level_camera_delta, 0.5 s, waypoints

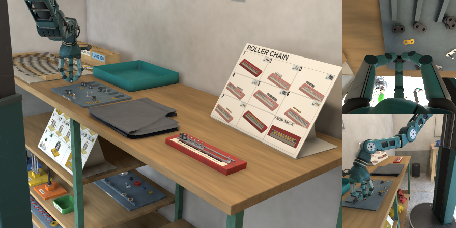R -415 496 1858, 0 100 0, 17 0 -98, 15, tips 0 -15 152, 14 8 152, -14 8 153. Base. Camera 551, 1 33 94, 100 -3 0

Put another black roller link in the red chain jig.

R568488418500500500485t500503499i495498498m506496497 B500500500
